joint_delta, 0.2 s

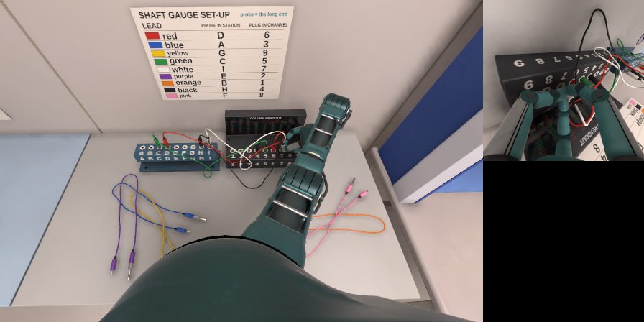R joints 40 50 52 1 -102 -97, 554 -267 944, 35 55 -75, 40 64 66, 3, tips 0 -3 147, 11 6 151, -12 7 152. Torso joints 702. Base. Camera 99 -14 1585, 55 -11 -83, -20 -98 0

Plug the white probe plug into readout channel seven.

R498500501496498502497t500499500i486492491m514491491 B500500500
